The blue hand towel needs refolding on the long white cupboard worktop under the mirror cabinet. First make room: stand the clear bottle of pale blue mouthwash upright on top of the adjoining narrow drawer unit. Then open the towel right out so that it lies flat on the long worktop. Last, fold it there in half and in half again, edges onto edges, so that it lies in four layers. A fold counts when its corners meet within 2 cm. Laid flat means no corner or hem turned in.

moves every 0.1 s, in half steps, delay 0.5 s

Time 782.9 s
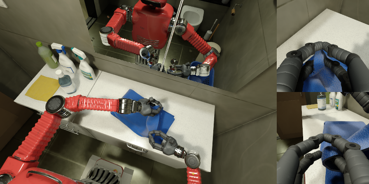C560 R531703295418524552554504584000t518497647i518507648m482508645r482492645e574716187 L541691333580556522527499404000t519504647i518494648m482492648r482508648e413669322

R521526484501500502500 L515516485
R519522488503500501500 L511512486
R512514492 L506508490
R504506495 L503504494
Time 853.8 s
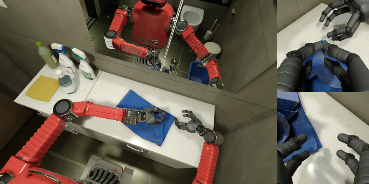C560 R580715330459561568582492557052t518465647i518533646m482533647r482467646e578707217 L547702325580556522527499404000t519504647i518494648m482492647r482508648e419674320

hold
R501490497
R500478496
R499468489501498502500t500499500i500502500m500502500r500498500
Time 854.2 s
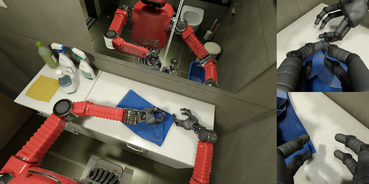C560 R580719334466561571584486552048t518468647i518531647m482531647r482469646e577709218 L547702325580556522527499404000t519504647i518494648m482492647r482508648e419674320

R498470474505492509500t500498500i500503500m500503500r500497500
R498482458507484514500t500499500i500501500m500502500r500499500
R497492447508480520500t500496500i500504500m500504500r500496500
R497494443509478522500t500499500i500501500m500501500r500499500
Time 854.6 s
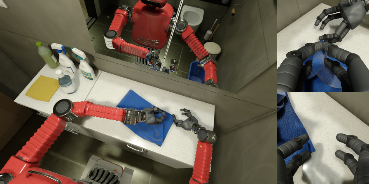C560 R581721334466561571584486552050t518467647i518533647m482533646r482467647e577709218 L547702325580556522527499404000t519504647i518494648m482492647r482508648e419674320

R496496441509476522500t500496500i500505500m500504500r500495500
R494496440511476521500t500499500i500501500m500501500r500499500 L499496498
R488498446510478520500t500496500i500505500m500505500r500495500 L499492498
R479502446507480519500t500499500i500501500m500502500r500499500 L496488497
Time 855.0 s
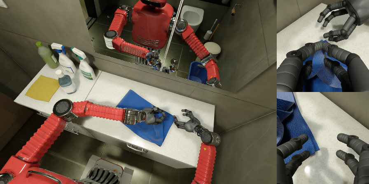C560 R580716329458557571582490557054t518465647i518535647m482535646r482465647e578708215 L547702325580556522527499404000t519504647i518494648m482492647r482508648e419674320

R467504450507484517500t500496500i500504500m500505500r500496500 L495484496
R457506452506486515500t500499500i500501500m500501500r500499500 L495482496
R452506455506486512500t500495500i500505500m500504500r500495500 L495480496
R452506455506486512500t500498500i500502500m500501500r500498500 L495482496
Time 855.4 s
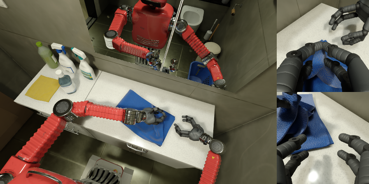C560 R579715317439544566573497569060t518462647i518538647m482537646r482462647e578711209 L547702325580556522527499404000t519504647i518494648m482492647r482508648e419674320

R453506457506486512500t500496500i500505500m500505500r500495500
R454506459506488512500t500499500i500502500m500502500r500498500 L498494496
R462506466506490511500t500496500i500505500m500505500r500495500
R474504475504492507500t500496500
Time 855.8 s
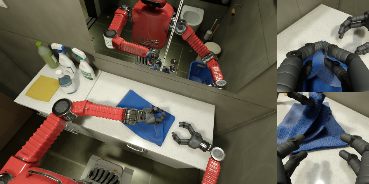C560 R572716307427532560564502577066t518459647i518541647m482541646r482459647e576715201 L547699325580556522527499404000t519504647i518494648m482492647r482508648e418673320

R487500489
hold
hold
R499496498
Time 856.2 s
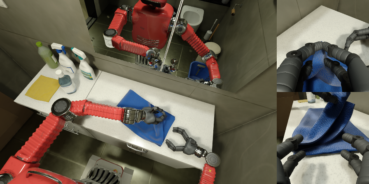C560 R562717298419523555557503582073t518456647i518544647m482544646r482456647e574719193 L546697324580556522527499404000t519504647i518494648m482492647r482508648e418672320

hold
hold
R499498498
hold
hold
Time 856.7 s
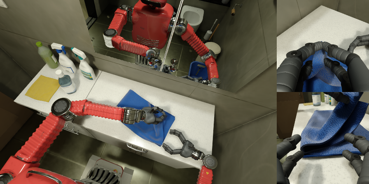C560 R559718295417519552554503584080t518452647i518548647m482547646r482452647e572721191 L546697324580556522527499404000t519504647i518494648m482492647r482508648e418672320

hold
hold
hold
hold
hold
hold
hold
L499496498
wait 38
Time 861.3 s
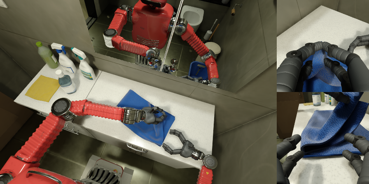C560 R559718295417519552554503584080t518452647i518548647m482547646r482452647e572721191 L546697324580556522527499404000t519504647i518494648m482492647r482508648e418672320

hold
hold
hold
hold
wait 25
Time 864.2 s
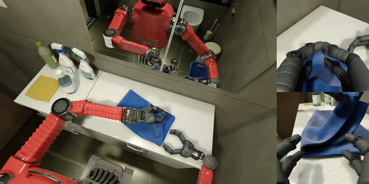C560 R559718295417519552554503584080t518452647i518548647m482547646r482452647e572721191 L546697324580556522527499404000t519504647i518494648m482492647r482508648e418672320

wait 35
Rm500501500
R496496497t500498500i500502500m500502500r500498500
R494496497t500496500i500504500m500504500r500496500
R491496496t500499500i500502500m500502500r500498500
R490494494t500496500i500504500m500504500r500496500
R490494494t500499500i500501500m500501500r500499500
R491494496t500496500i500504500m500504500r500496500
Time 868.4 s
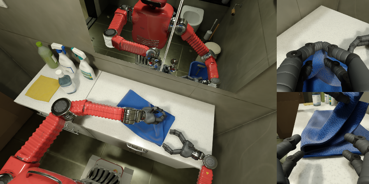C560 R559718295417519552554503584080t518452647i518548647m482547646r482452647e572721191 L546697324580556522527499404000t519504647i518494648m482492647r482508648e418672320

R489496497t500500499i500501500m500501500r500499500
R489496497t500496500i500504500m500504500r500496500
R487496496t500499500i500501500m500501500r500499500
R482496500t500496500i500504500m500504500r500496500
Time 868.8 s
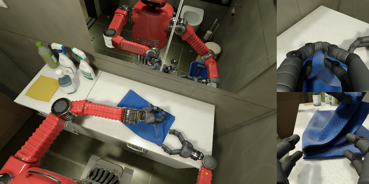C560 R557718294417519552554503584086t518449647i518551647m482550647r482449647e572721190 L546697324580556522527499404000t519504647i518494648m482492647r482508648e418672320

R475496504t500494500i500507500m500507500r500493500
R470496507
R466498509
R464498509
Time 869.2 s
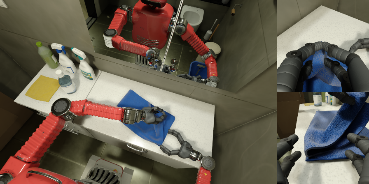C560 R555717294417519552554503584090t518447647i518553647m482553647r482447647e572721189 L546697324580556522527499404000t519504647i518494648m482492647r482508648e418672320

R465498511t500501500i500499500m500499500r500501500
R471496506
R480496501t500503500i500500499
R490498494t500503500i500497500m500497500r500503500
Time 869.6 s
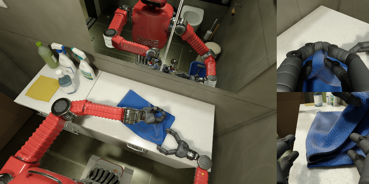C560 R551717294417519552554503584102t518441647i518559647m482558647r482441647e571722188 L546697324580556522527499404000t519504647i518494648m482492647r482508648e418672320

R494498489t500504501i500495501m500494501r500505501
R498498488t500512501i500481502m500480501r500519501
R500498487t500500499i500498500m500499500r500501500
R501498488t500500499i500499499m500500499r500500499
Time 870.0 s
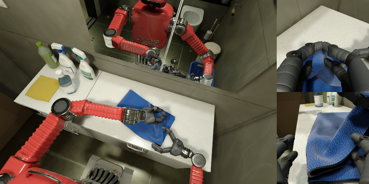C560 R544717297417519552554503584105t518440647i518561647m482560647r482439647e571724189 L546697324580556522527499404000t519504647i518494648m482492647r482508648e418672320

R499498489t500498499i500501498m500502499r500498498
R498498488t500503500i500498499m500497499r500502499
R498498488t500505500i500496500m500496500r500504500
R498496488t500506500i500495500m500495500r500505500
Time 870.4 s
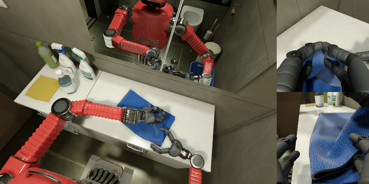C560 R542717295417519552554503584092t518446648i518554648m482553647r482446648e570724187 L546697324580556522527499404000t519504647i518494648m482492647r482508648e418672320

R499498489i500495500m500495500r500505500
R502498490t500503500i500495500m500495500r500505500
R502498490t500503500i500495500m500495500r500505500
R500498491t500506500i500495500m500495500r500505500
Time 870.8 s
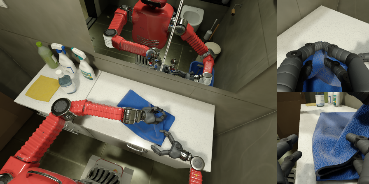C560 R542718293417519552554503584089t518446647i518551647m482551647r482448647e570724185 L546697324580556522527499404000t519504647i518494648m482492647r482508648e418672320

R501498493t500504500i500495500m500495500r500505500
R501496493t500503500i500495500m500495500r500505500
R501496493t500505500i500495500m500495500r500505500
R501498493i500495500m500495500r500505500
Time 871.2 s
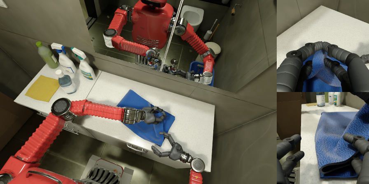C560 R542718291417519552554503584078t518452647i518546647m482546647r482453647e569724183 L546697324580556522527499404000t519504647i518494648m482492647r482508648e418672320

R501498493t500505500i500495500m500495500r500505500
R501498493t500505500i500495500m500495500r500505500
R500498491t500505500i500495500m500495500r500505500
R502496490t500505500i500495500m500495500r500505500
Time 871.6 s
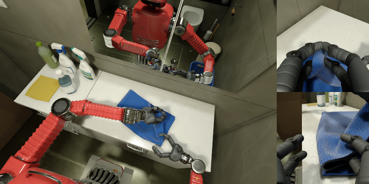C560 R542718290417519552554503584066t518457647i518540647m482540647r482460647e569724182 L546697324580556522527499404000t519504647i518494648m482492647r482508648e418672320

R503496492t500505500i500495500m500495500r500505500
R501498493t500505500i500495500m500495500r500505500
Rt500505500r500504500
R500498496t500506499i500491498m500491498r500509498
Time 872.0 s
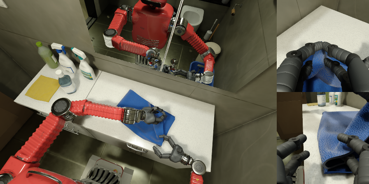C560 R542718288417519552554503584056t518463647i518535647m482535647r482465647e568724181 L546697324580556522527499404000t519504647i518494648m482492647r482508648e418672320

Rt500512497i500482495m500483495r500517495
Rt500501500i500499500m500499500r500501500
Ri500506502m500506502r500495502
hold
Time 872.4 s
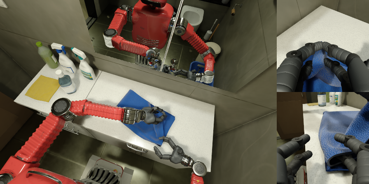C560 R543718287417519552554503584043t518470647i518528647m482529647r482471647e568724180 L546697324580556522527499404000t519504647i518494648m482492647r482508648e418672320

Ri500505501
hold
hold
hold
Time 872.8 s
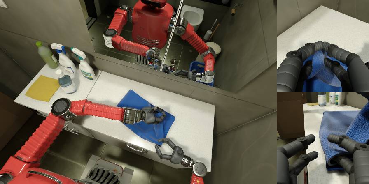C560 R543718286417519552554503584021t518479645i518516644m482517644r482483644e568724179 L546697324580556522527499404000t519504647i518494648m482492647r482508648e418672320

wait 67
Ri500499500m500499500r500501500
Rt500501500
Rt500500501
R502496499t500503500i500497500m500497500r500503500
R503498501t500504499i500494498m500494498r500506498
Rt500511496i500484495m500483495r500516495
R502498499t500503500i500498500m500498500r500502500
R503498501t500502502i500499502m500499502r500501502
Rt500499502i500504502m500504502r500496502
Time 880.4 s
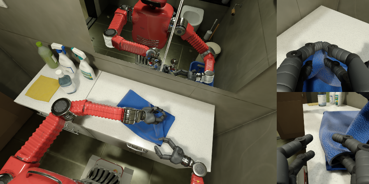C560 R543718286417519552554503584035t518475647i518525647m482525647r482475647e568724179 L546697324580556522527499404000t519504647i518494648m482492647r482508648e418672320

R503498501t500506498i500490497m500490497r500510497
Rt500502500i500499500m500499500r500501500
R502498499t500504500i500497501m500497501r500503501
R501498502t500502501i500499502m500499502r500501502
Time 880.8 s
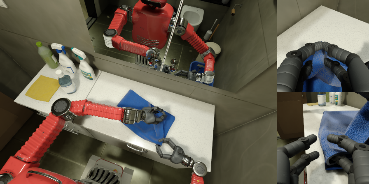C560 R544718287417519552554503584016t518483645i518515644m482514644r482486644e568724180 L546697324580556522527499404000t519504647i518494648m482492647r482508648e418672320

R503498501t500504501i500497501m500497501r500503501
R503498501t500504500i500495500m500495500r500505500
Rt500505500i500495500m500495500r500505500
R500496500t500506500i500495500m500495500r500505500
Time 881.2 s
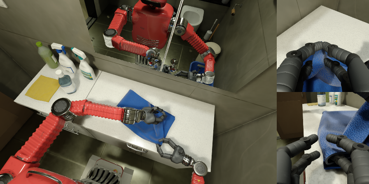C560 R544718287417519552554503584012t518485645i518513645m482513645r482487645e568724180 L546697324580556522527499404000t519504647i518494648m482492647r482508648e418672320

Rt500505500i500495500m500495500r500505500
Rt500505500i500495500m500494500r500506500
Rt500505500i500494500m500493499r500507499
Rt500506499i500493499m500491498r500509498
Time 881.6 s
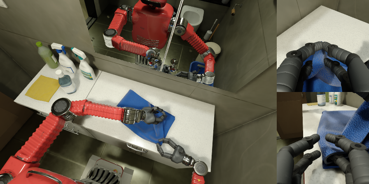C560 R545718288417519552554503584009t518487647i518512647m482512647r482488647e568724181 L546697324580556522527499404000t519504647i518494648m482492647r482508648e418672320

Rt500505498i500493497m500491496r500509496
Rt500514493i500480489m500478489r500522489
Rt500522487i500468480m500466479r500534479
Rt500527482i500461472m500459471r500541471
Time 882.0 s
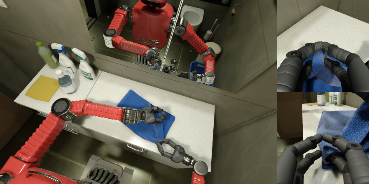C560 R545718288417519552554503584000t518494647i518507647m482509648r482491648e569724181 L546697324580556522527499404000t519504647i518494648m482492647r482508648e418672320

Rt500527483i500462473
Rm500460472
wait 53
R496492500 L499494498
R492484502 L498492501
R483472507499500498500 L499488503e496490500
R478462509 L498484505e496488500
R472452512498500496500 L497478506e496488500
R466446513498500496500 L493476508e494486501
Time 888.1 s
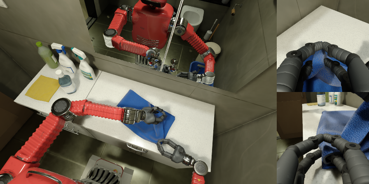C560 R545718288417519552554503584000t518497647i518506647m482507648r482492648e569724181 L546697324580556522527499404000t519504647i518494648m482492647r482508648e418672320

R464442514497500495500 L490472512e492486502
R465444516495502496500 L489470514
R465444516495502496500 L486466516
R463444515498502496500 L482466518
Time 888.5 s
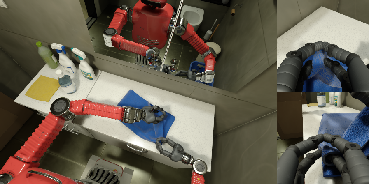C560 R542713289417520552554503584000t518497647i518506647m482507648r482492648e570722182 L546695325580556522527499404000t519504647i518494648m482492647r482508648e417670320

R463444515498502496500 L481466516
R464442517497502495500 L481464516
R465444516497502495500 L482464518
R464444517497502495500 L482464518
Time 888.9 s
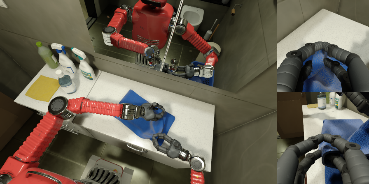C560 R536704292418524551554503584000t518497647i518506647m482507648r482492648e574715185 L545691327580556522527499404000t519504647i518494648m482492647r482508648e416667320

R464444517497502495500 L481466516
R462444518497502495500 L478464518
R460448518497502495500 L474464520502498499500
R456452520497502495500 L470462520502494499500
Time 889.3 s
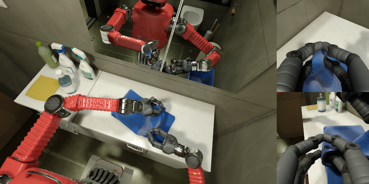C560 R527691297419529552555504583000t518497647i518506647m482507648r482492648e579707191 L541684332580556522527499404000t519504647i518494648m482492647r482508648e413664321

R455454521497502495500 L465462520500494500500
R454456524497502495500 L462460522500492500500
R452458525495502494500 L460460523500492500500
R452458525495502494500 L458460524500492500500
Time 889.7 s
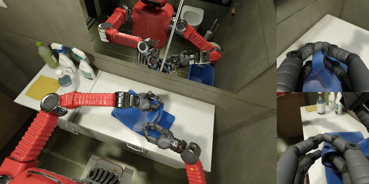C560 R520680300421534552556504583000t518497647i518506647m482507648r482492648e581701201 L537677336580556522527499404000t519504647i518494648m482492647r482508648e410662322

R452458525496502493500 L458462524500492500500
R450458526496502493500 L458460524500490500500
R452460525496504493500 L459462521500490500500
R452460525496504493500 L459462521501492502500
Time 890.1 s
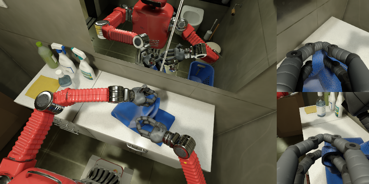C560 R510671306423538552557503582000t518497647i518506647m482507648r482492648e581699215 L530670341579556526531500405000t519504647i518494648m482492647r482508648e404658323

R449460524495502494500 L456462523500492500500
R449460524494502492500 L454464524500490500500
R449462524495504491500 L451466523500490500500
R451462523496504493500 L454466519500492500500
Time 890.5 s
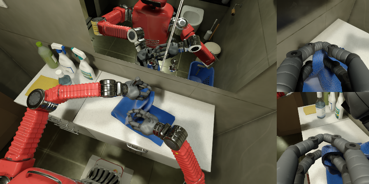C560 R500663311426544551558504581000t518497647i518506647m482507648r482492648e577693232 L521662347577555531537499407000t519504647i518494648m482492647r482508648e398654324

R458468519497502495500 L459472517500492500500
R465472516497502495500 L467476515500492500500
R478482509498502496500 L479482511
R484486504 L487486505501498502500
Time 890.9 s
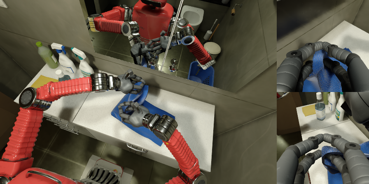C560 R490656317429550550560504580000t518497647i518506647m482507648r482492648e572684246 L512655352575556536543499410000t519504647i518494648m482492647r482508648e391651324

hold
R497494499500500500500
L499498498
hold
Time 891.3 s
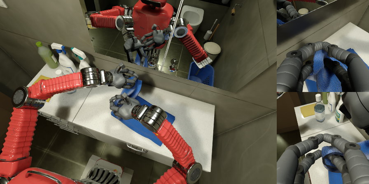C560 R481650322433555550562503579000t518497647i518506647m482507648r482492648e565676257 L503649356573555540548499413000t519504647i518494648m482493647r482508648e386649323

hold
hold
hold
hold
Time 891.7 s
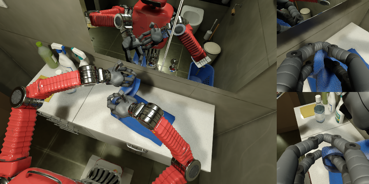C560 R479648323434556550562504579000t518497647i518506647m482507648r482492648e564674258 L502648357572556541549500413000t519504647i518494648m482493647r482508648e385648323

hold
hold
hold
hold
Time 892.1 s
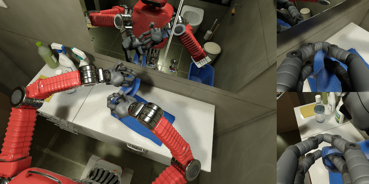C560 R479648323434556550562504579000t518497647i518506647m482507648r482492648e564674258 L502648357572556541549500413000t519504647i518494648m482493647r482508648e385648323

hold
hold
hold
hold
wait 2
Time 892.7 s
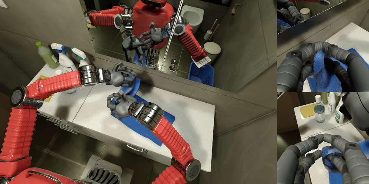C560 R479648323434556550562504579000t518497647i518506647m482507648r482492648e564674258 L502648357572556541549500413000t519504647i518494648m482493647r482508648e385648323

hold
hold
hold
hold
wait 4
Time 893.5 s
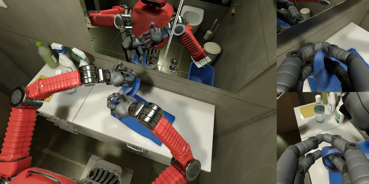C560 R479648323434556550562504579000t518497647i518506647m482507648r482492648e564674258 L502648357572556541549500413000t519504647i518494648m482493647r482508648e385648323

hold
hold
hold
hold
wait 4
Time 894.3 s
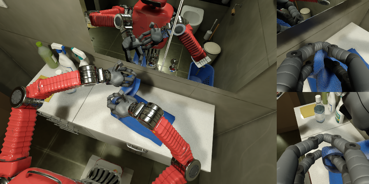C560 R479648323434556550562504579000t518497647i518506647m482507648r482492648e564674258 L502648357572556541549500413000t519504647i518494648m482493647r482508648e385648323

hold
hold
hold
hold
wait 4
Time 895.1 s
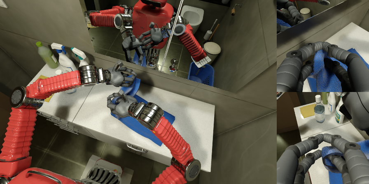C560 R479648323434556550562504579000t518497647i518506647m482507648r482492648e564674258 L502648357572556541549500413000t519504647i518494648m482493647r482508648e385648323

hold
hold
hold
hold
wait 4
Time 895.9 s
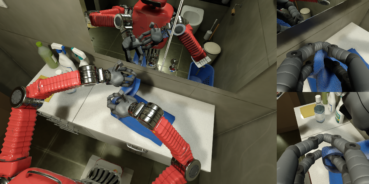C560 R479648323434556550562504579000t518497647i518506647m482507648r482492648e564674258 L502648357572556541549500413000t519504647i518494648m482493647r482508648e385648323

hold
hold
hold
hold
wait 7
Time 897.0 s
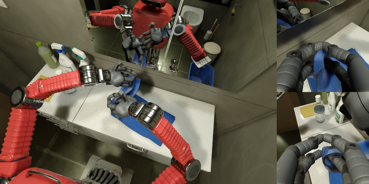C560 R479648323434556550562504579000t518497647i518506647m482507648r482492648e564674258 L502648357572556541549500413000t519504647i518494648m482493647r482508648e385648323

hold
hold
hold
hold
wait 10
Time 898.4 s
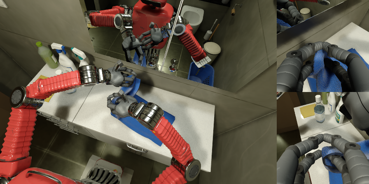C560 R479648323434556550562504579000t518497647i518506647m482507648r482492648e564674258 L502648357572556541549500413000t519504647i518494648m482493647r482508648e385648323

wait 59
R504502495 L503500496
R512508492501500502500 L508504494500502500500
R522516486502500504500 L517512489500504500500
R529524483505498504500 L524518485500504500500
R537532481505498504500 L529524483500506500500
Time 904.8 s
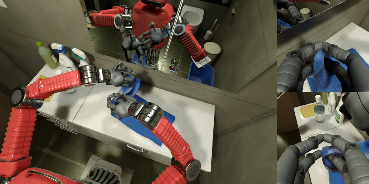C560 R479648323434556550562504579000t518497647i518506647m482507648r482492648e564674258 L502648357572556541549500413000t519504647i518494648m482493647r482508648e385648323

R543538478505498504500 L533526481500508500500
R546540476504498507500e534542440 L533528481500508500500
R546540476504496507500 L535528480500508500500
R546540476505498504500 L535530480500508500500
